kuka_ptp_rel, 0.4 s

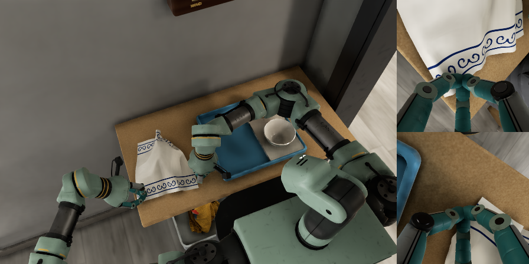R joints 87 -1 -88 103 -127 104 161, 370 126 30, 0 11 -99, 0 99 11, 0, tips 0 -5 145, 5 3 147, -5 3 147. L joints 56 81 -60 112 -90 86 -91, 376 331 34, 0 -57 -82, 0 -82 57, 0, tips 0 5 147, 5 -3 147, -5 -3 146. Torso joints 252. Base. Camera -74 246 1006, 53 -15 -84, -34 -94 -5

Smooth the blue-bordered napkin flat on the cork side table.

R: PTP_REL {A1 0.61, A2 2.73, A3 2.98, A4 -5.42, A5 2.53, A6 -2.41, A7 -6.59}
R: GRIP(47.2)
L: PTP_REL {A1 5.75, A2 -6.65, A3 0.61, A4 -9.82, A5 -4.30, A6 9.76, A7 -4.29}
L: GRIP(48.6)
